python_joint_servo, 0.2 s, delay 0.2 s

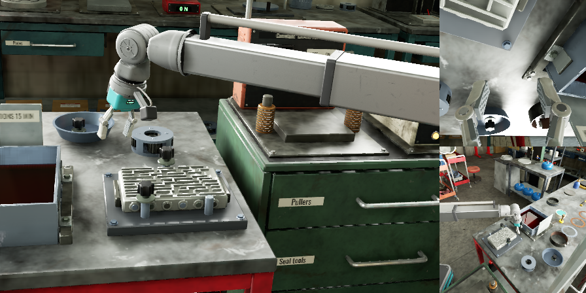R joints 79 240 235 0 -75 29, 236 -989 103, 5 -25 -97, 95 -30 12, 47. Torso joints 692. Camera 1067 -254 549, -79 -47 -39, -53 84 8
arm.servo_j([1.384, 0.240, 0.235, -0.003, -1.311, 0.506])
arm.gripper.move(0.047)
torso.move(0.692)

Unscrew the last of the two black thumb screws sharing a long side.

arm.servo_j([1.339, 0.225, 0.220, 0.003, -1.416, 1.284])
